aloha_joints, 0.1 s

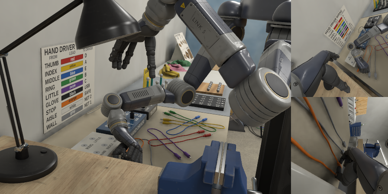R joints -16 42 -12 42 62 -82 -149, 499 125 2, 33 58 -74, -87 49 0, 1, tips 18 35 106, 19 58 108, 6 43 72, -10 40 64, -21 39 58. L joints 48 78 -50 99 85 -93 -9, 480 169 338, 5 1 -100, -59 81 -2, 96, tips 15 12 123, 21 -106 124, 4 -106 125, -13 -107 122, -28 -104 102. Torso joints 601. Base. Camera 578 980 500, -15 -95 -28, -99 14 6
[0.830, 1.355, -0.865, 1.732, 1.490, -1.627, -0.164, 1.00, 0.015, 0.012, 0.123, 0.021, -0.106, 0.124, 0.004, -0.106, 0.125, -0.013, -0.107, 0.122, -0.028, -0.104, 0.102, -0.271, 0.727, -0.208, 0.733, 1.079, -1.438, -2.609, 0.01, 0.018, 0.035, 0.106, 0.019, 0.058, 0.108, 0.006, 0.043, 0.072, -0.010, 0.040, 0.064, -0.021, 0.039, 0.058, 0.601, 0.000, 0.000, 0.000]

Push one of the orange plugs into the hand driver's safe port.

[0.830, 1.357, -0.864, 1.735, 1.491, -1.629, -0.161, 1.00, 0.015, 0.012, 0.123, 0.021, -0.106, 0.124, 0.004, -0.106, 0.125, -0.013, -0.107, 0.122, -0.028, -0.104, 0.102, -0.244, 0.690, -0.212, 0.858, 1.067, -1.495, -2.543, 0.00, 0.018, 0.044, 0.102, 0.021, 0.049, 0.103, 0.006, 0.043, 0.069, -0.010, 0.040, 0.061, -0.020, 0.039, 0.056, 0.601, 0.000, 0.000, 0.000]
